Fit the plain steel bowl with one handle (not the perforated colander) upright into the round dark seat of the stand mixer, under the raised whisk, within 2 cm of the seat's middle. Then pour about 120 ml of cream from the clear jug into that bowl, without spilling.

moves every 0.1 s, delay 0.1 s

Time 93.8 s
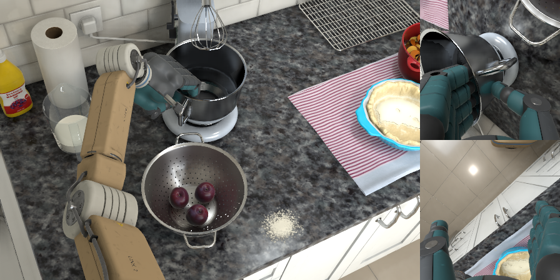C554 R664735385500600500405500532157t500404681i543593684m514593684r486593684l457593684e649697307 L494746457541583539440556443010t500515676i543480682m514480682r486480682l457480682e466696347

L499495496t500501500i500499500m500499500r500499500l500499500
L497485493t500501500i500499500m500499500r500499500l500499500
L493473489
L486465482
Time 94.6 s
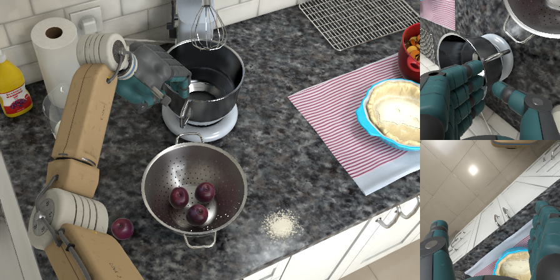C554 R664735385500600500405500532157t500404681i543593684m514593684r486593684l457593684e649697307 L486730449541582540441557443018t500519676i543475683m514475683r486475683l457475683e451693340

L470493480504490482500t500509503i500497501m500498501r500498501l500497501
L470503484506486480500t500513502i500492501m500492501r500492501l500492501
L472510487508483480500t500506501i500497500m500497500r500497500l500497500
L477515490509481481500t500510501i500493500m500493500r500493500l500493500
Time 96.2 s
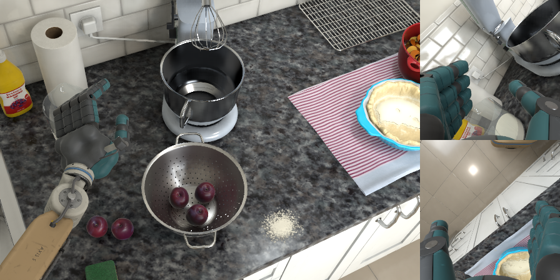C554 R664735385500600500405500532157t500404681i543593684m514593684r486593684l457593684e649696308 L455730431513509599569571485075t500551680i543450684m514450684r486450684l457450684e425706286

L486505477501481479500t500509500i500492500m500492500r500492500l500492500
L487509477499481479500t500505500i500496500m500496500r500496500l500496500
L489514479497482479500t500509500i500492500m500492500r500492500l500492500
L491518483496483478500t500505500i500497500m500497500r500497500l500497500
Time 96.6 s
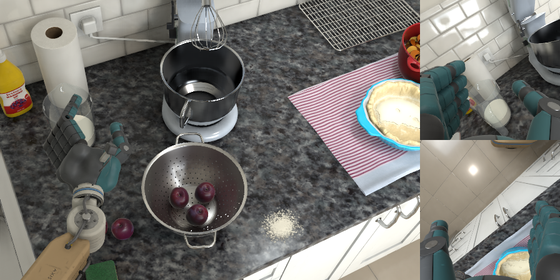C554 R664735385500600500405500532157t500404681i543593684m514593684r486593684l457593684e649696308 L448733422487509599589546507087t500557680i543444684m514444684r486444684l457444684e428712279

L493522487495483478500t500509500i500492500m500492500r500492500l500492500
L495522493495483479500t500505500i500496500m500496500r500496500l500496500
L496521501495484480500t500509500i500492500m500492500r500492500l500492500
L497517506495487483500t500505500i500496500m500496500r500496500l500496500
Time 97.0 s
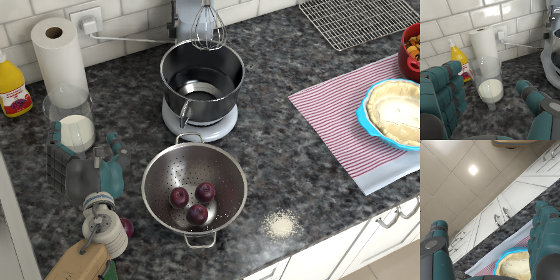C554 R664735385500600500405500532157t500404681i543593684m514593684r486593684l457593684e649696308 L445743416468523592594516529101t500564681i543438684m514438684r486438684l457438684e434719279

L498510507496491488500t500509500i500492500m500492500r500492500l500492500
L499503504498494494500t500513500i500488500m500488500r500488500l500488500
L500500500t500516500i500486500m500486500r500486500l500486500
Li500489500m500489500r500489500l500489500
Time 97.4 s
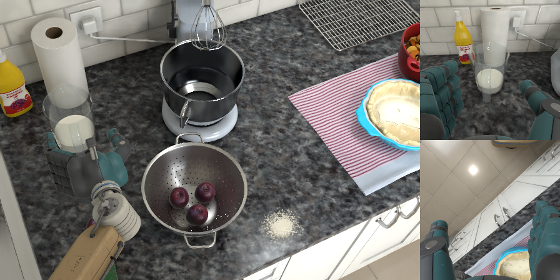C554 R664735385500600500405500532157t500404681i543593684m514593684r486593684l457593684e649696308 L443749419460535585590500543118t500572681i543429684m514429684r486429684l457429684e438722286

hold
hold
hold
hold
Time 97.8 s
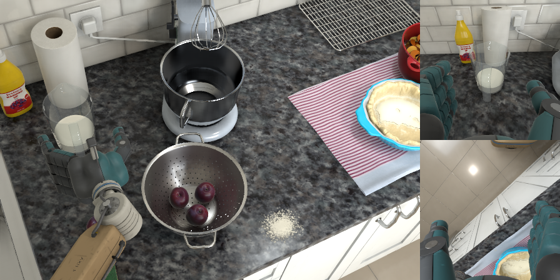C554 R664735385500600500405500532157t500404681i543593684m514593684r486593684l457593684e649696308 L443749419460535584590500543141t500585681i543418684m514418684r486418684l457418684e439722286

L500498500
hold
hold
hold
L497501502
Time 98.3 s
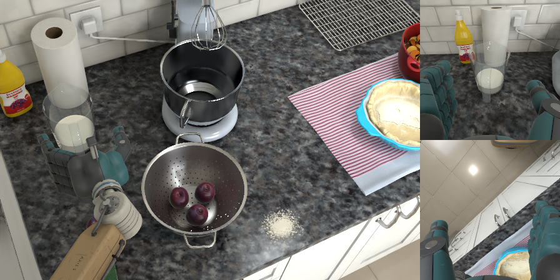C554 R664735385500600500405500532157t500404681i543593684m514593684r486593684l457593684e649696308 L443749420460535584590500543142t500585681i543418684m514418684r486418684l457418684e439722286

L493504507500500499500
L488509515500501499500
L485514520i500499500m500499500r500499500l500499500
L485516523t500497501i500501500m500501500r500501500l500501500
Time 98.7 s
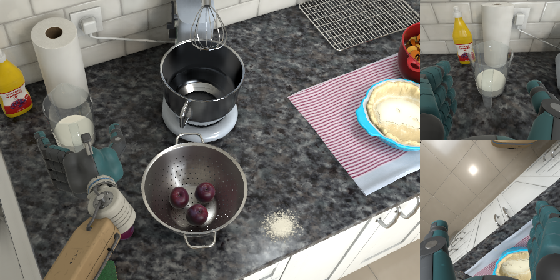C554 R664735385500600500405500532157t500404681i543593684m514593684r486593684l457593684e649696308 L439753425461536585591500542142t500585681i543418684m514418684r486418684l457418684e439722289

L487515525t500498500
L488512524t500496501i500501500m500501500r500501500l500501500
L489510522t500489502i500504501m500504501r500504501l500504501
L491508519t500497500i500504500m500504500r500504500l500504500
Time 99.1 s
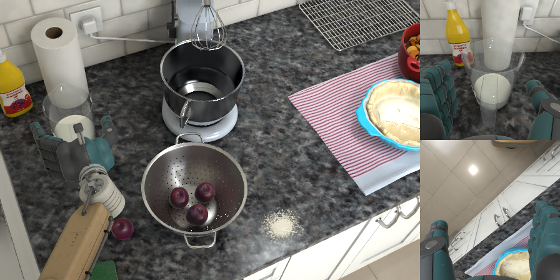C554 R664735385500600500405500532157t500404681i543593684m514593684r486593684l457593684e649696308 L433760437461536585591500542138t500583681i543419684m514419684r486419684l457419684e444723298

L494506516t500498499
L496503510t500500498i500503499m500503499r500503499l500503499
L498501505t500501500i500499500m500499500r500499500l500499500
L500499501t500491501i500503500m500503500r500503500l500503500
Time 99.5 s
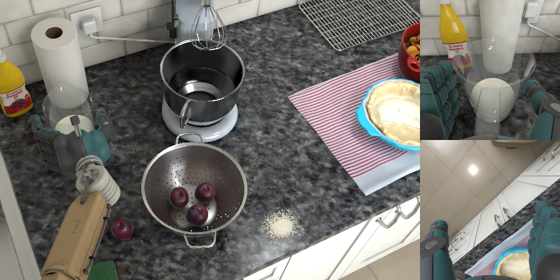C554 R664735385500600500405500532157t500404681i543593684m514593684r486593684l457593684e649696308 L430764443461536585591500542130t500579681i543423684m514423684r486423684l457423684e448723305

Lt500499500i500501500m500501500r500501500l500501500
Lt500491501i500504500m500504500r500504500l500504500
Lt500501499i500501500m500501500r500501500l500501500
L500498499t500496499i500506500m500506500r500506500l500506500
Lt500492499i500511500m500511500r500511500l500511500
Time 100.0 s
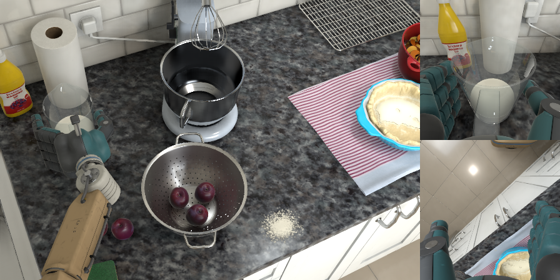C554 R664735385500600500405500532157t500404681i543593684m514593684r486593684l457593684e649696308 L430764444461536585591500542123t500574681i543426684m514426684r486426684l457426684e448723306

Lt500490500i500511500m500511500r500511500l500511500
Lt500503500i500511500m500511500r500511500l500511500
Lt500499500i500499500m500499500r500499500l500499500
Lt500486500i500502500m500503500r500503500l500503500
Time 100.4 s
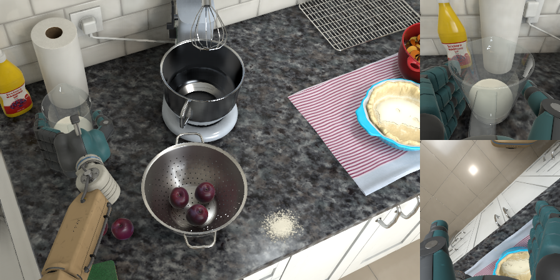C554 R664735385500600500405500532157t500404681i543593684m514593684r486593684l457593684e649696308 L430764444461536585591500542109t500571681i543437684m514437684r486437684l457437684e448723306

Lt500472499i500505500m500507500r500507500l500507500
Lt500467498i500510500m500511500r500511500l500511500
Li500511500
Lt500468498i500515500m500515500r500514500l500514500
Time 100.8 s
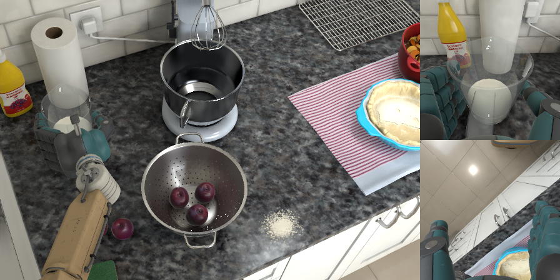C554 R664735385500600500405500532157t500404681i543593684m514593684r486593684l457593684e649696308 L430764444461536585591499542105t500566680i543436684m514436684r486436684l457436684e448723306

Lt500469498
hold
hold
hold
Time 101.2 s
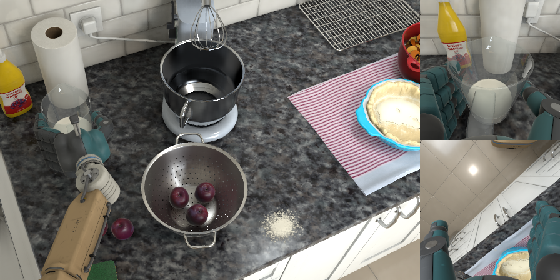C554 R664735385500600500405500532157t500404681i543593684m514593684r486593684l457593684e649696308 L430764444461536585591499542104t500566680i543436684m514436684r486436684l457436684e448723306

hold
hold
hold
L501493497500501501500
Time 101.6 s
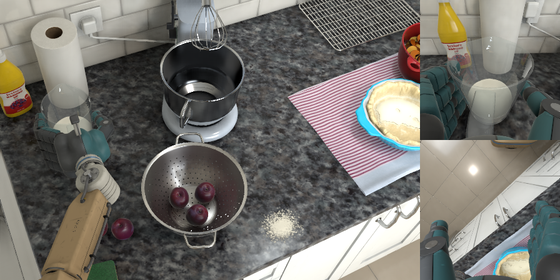C554 R664735385500600500405500532157t500404681i543593684m514593684r486593684l457593684e649696308 L430764444461536585591499542104t500566680i543436684m514436684r486436684l457436684e448723306

L501489497500502501500
L504482498500504500500
L508477498499506500500
L513473498497508501500t500469498i500515500m500515500r500514500l500514500
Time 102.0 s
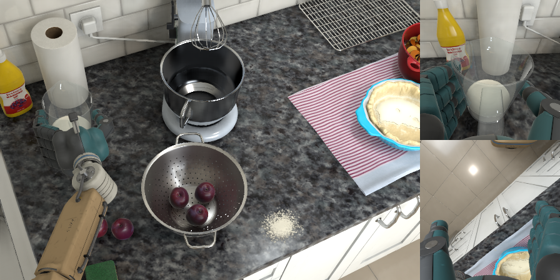C554 R664735385500600500405500532157t500404681i543593684m514593684r486593684l457593684e649696308 L431760444464537586592499538102t500564680i543437684m514437684r486437684l457437684e445721304

L520471499497511500500
L525472500496514500500
L527476499495515500500
L529477498496517500500
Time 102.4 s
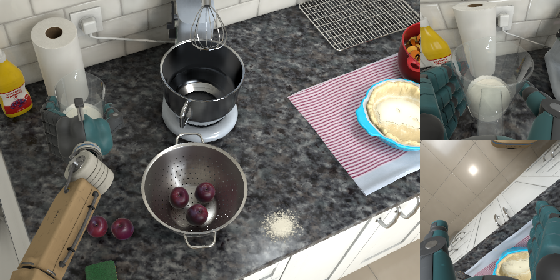C554 R664735385500600500405500532157t500404681i543593684m514593684r486593684l457593684e649696308 L440750443479542588598502522102t500564680i543437684m514437684r486437684l457437684e438715303

L528477497496518501500
L524478496496517501500
L520479496497517501500
L517480494498517501500
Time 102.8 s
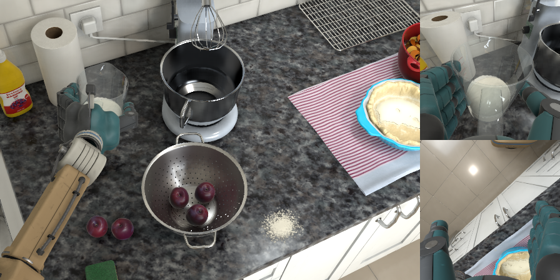C554 R664735385500600500405500532157t500404681i543593684m514593684r486593684l457593684e649696308 L451742443501548588600504497102t500564680i543437684m514437684r486437684l457437684e431707303

L515481492498516501500
L512482492498516500500
L510484492498515500500
L509485492499514501500
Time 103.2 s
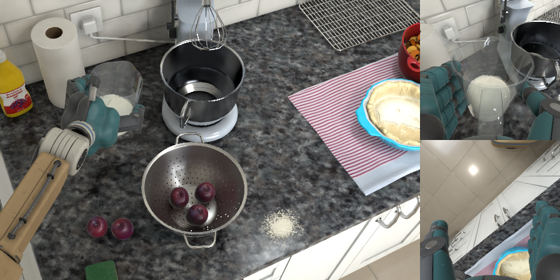C554 R664735385500600500405500532157t500404681i543593684m514593684r486593684l457593684e649696308 L457736440521551583596504473102t500564680i543437684m514437684r486437684l457437684e425697303

L509485491499514502500
L508484491498515502500
L508483491498515502500
L509481492497513503500
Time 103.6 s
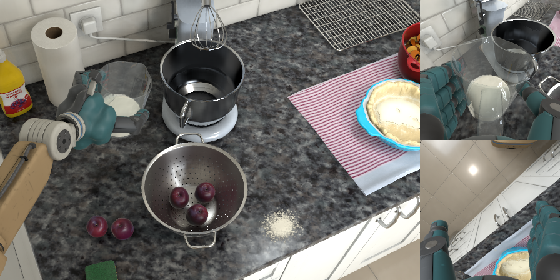C554 R664735385500600500405500532157t500404681i543593684m514593684r486593684l457593684e649696308 L462731437537554575588505452102t500564680i543437684m514437684r486437684l457437684e421689304

L508481494496511505500
L508481497494508508500
L507482499492505510500
L508483502491503512500
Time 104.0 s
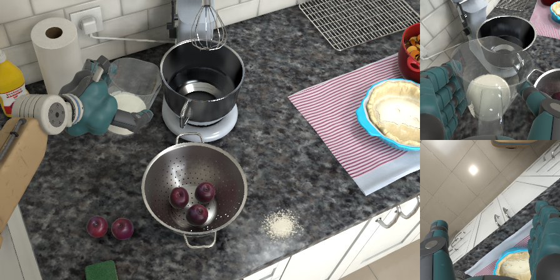C554 R664735385500600500405500532157t500404681i543593684m514593684r486593684l457593684e649696308 L465726435543562566580508440101t500564680i543437684m514437684r486437684l457437684e421683309

L508485504491501513500
L510486506491500513500
L512486507491500514500
L514487507491500514500
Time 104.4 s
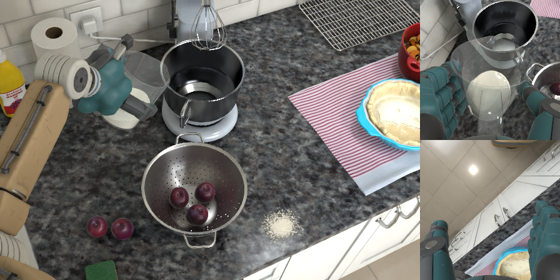C554 R664735385500600500405500532157t500404681i543593684m514593684r486593684l457593684e649696308 L469720438530579553575515436101t500564680i543437684m514437684r486437684l457437684e428684321

L515488507492499513500
L515489507493499511500
L513490506494500509500
L510492503496500506500
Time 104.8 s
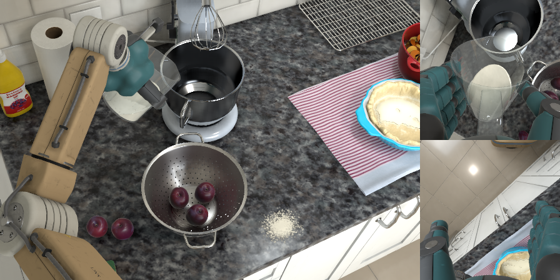C554 R664735385500600500405500532157t500404681i543593684m514593684r486593684l457593684e649697308 L474716442514589543572520434101t500564680i543437684m514437684r486437684l457437684e443688336

L506495500498500504500
L502496499
hold
hold
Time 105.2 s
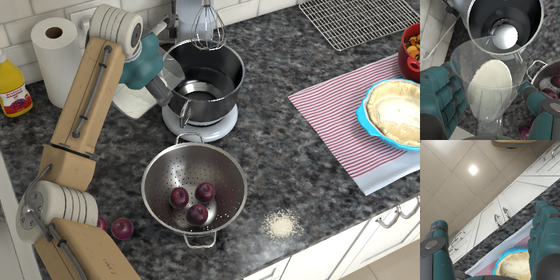C554 R664735385500600500405500532157t500404681i543593684m514593684r486593684l457593684e649697307 L476715443510591540571522433101t500564680i543437684m514437684r486437684l457437684e450688342

hold
hold
hold
L501496498
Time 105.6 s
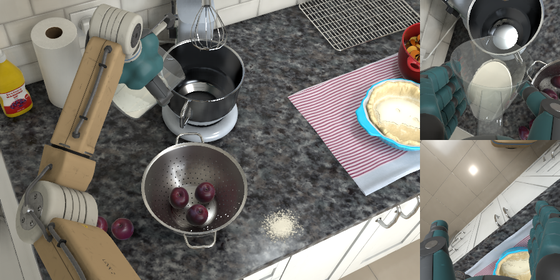C554 R664735385500600500405500532157t500404681i543593684m514593684r486593684l457593684e649697308 L476716443510591540571522433101t500564680i543437684m514437684r486437684l457437684e450688342

hold
hold
L502496500497499501500
L506495503494498503500
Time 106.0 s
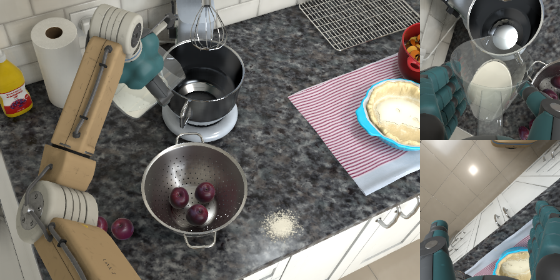C554 R664735385500600500405500532157t500404681i543593684m514593684r486593684l457593684e649697308 L476716443510591540571521433101t500564680i543437684m514437684r486437684l457437684e451688342

L512493507491497506500
L515491508489497509500
L513489506489498509500
L508488502490498509500
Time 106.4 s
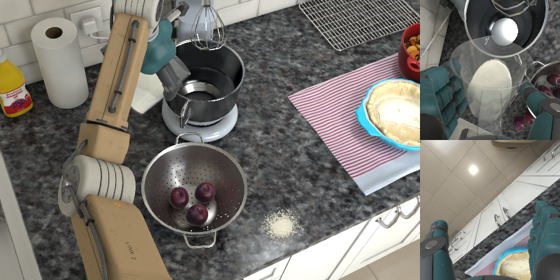C554 R664735386500600500405500532157t500404681i543593684m514593684r486593684l457593684e649697308 L480714447500596526572518433101t500564680i543437684m514437684r486437684l457437684e465684352

L504489500492499509500
L504490499494500509500
L504491500495500508500
L506492500496500508500
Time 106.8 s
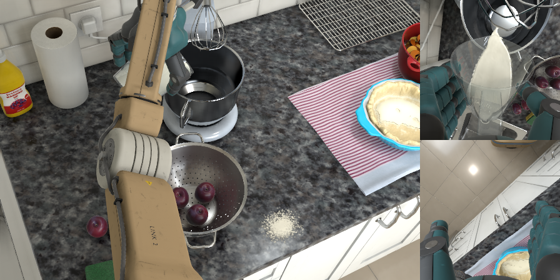C554 R664735385500600500405500532157t500404681i543593684m514593684r486593684l457593684e649697307 L482711449488598514570519432101t500564680i543437684m514437684r486437684l457437684e480676360

L506492499496500507500
L504493498497500505500
L503494497499500503500
L501496495500500502500
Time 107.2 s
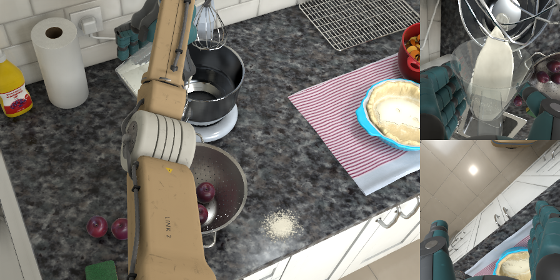C554 R664735385500600500405500532157t500404681i543593684m514593684r486593684l457593684e649697307 L484709450480598509569520430101t500564680i543437684m514437684r486437684l457437684e489668363

L500496495
hold
hold
hold
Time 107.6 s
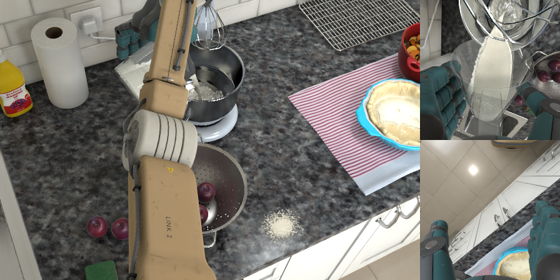C554 R664735385500600500405500532157t500404681i543593684m514593684r486593684l457593684e649697307 L483709450478597509568521430101t500564680i543437684m514437684r486437684l457437684e490668363

hold
hold
hold
hold
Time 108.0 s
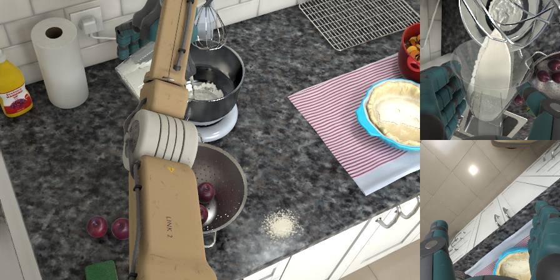C554 R664735385500600500405500532157t500404681i543593684m514593684r486593684l457593684e649697307 L484709450478597509568521430101t500564680i543437684m514437684r486437684l457437684e490668363

hold
hold
hold
hold
